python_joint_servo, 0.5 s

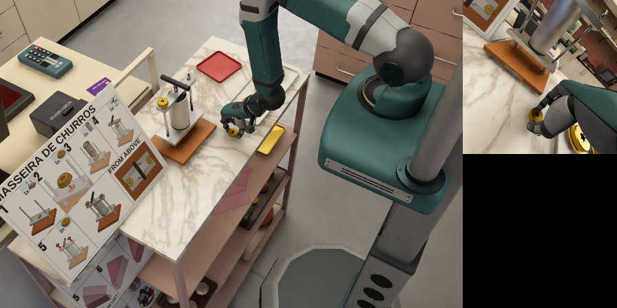R joints 6 71 122 -50 0, 465 -25 15, 0 0 -100, 99 -10 0, 13, tips 15 26 124, 15 65 126, 7 44 63. Torso joints 938. Base. Camera -27 812 1135, 32 -53 -78, -86 -51 0
arm.servo_j([0.098, 1.236, 2.126, -0.869, 0.006])
arm.gripper.move(0.013)
arm.move_thumb(0.015, 0.026, 0.124)
arm.move_index(0.015, 0.065, 0.126)
arm.move_middle(0.007, 0.044, 0.063)
torso.move(0.938)
base.move(0.000, 0.000, 0.000)

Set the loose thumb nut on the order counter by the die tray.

arm.gripper.move(0.031)
arm.move_thumb(0.015, 0.016, 0.125)
arm.move_index(0.015, 0.078, 0.126)
arm.move_middle(0.007, 0.044, 0.069)
